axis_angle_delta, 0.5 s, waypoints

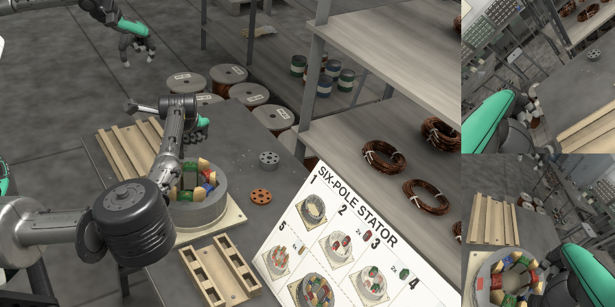R 498 -32 1016, 0 1 -100, 59 81 1, 17, tips 15 25 124, 15 69 126, 6 44 71, -10 42 64, -22 40 58. L 527 334 1066, 0 0 -100, -100 -1 0, 33, tips 15 -14 124, 15 -79 126, 7 -44 74, -10 -40 66, -22 -40 59. Camera 132 -879 1742, 39 68 -62, 88 -47 4

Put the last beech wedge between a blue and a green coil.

right position: -2.3 -9.2 3.8; rotation: 0.00 0.01 -1.00 32.9; gripper: 1.7; thumb: 0.0 0.0 0.0; index: 0.0 -0.1 0.0; middle: 0.0 0.0 0.3; ring: 0.0 -0.2 0.2; little: 0.0 0.0 0.1
left position: 0.0 0.1 0.0; gripper: 3.3; thumb: 0.0 0.1 0.0; index: 0.0 0.0 0.0; middle: 0.0 0.0 -0.1; ring: 0.0 0.0 0.0; little: 0.0 0.0 0.0
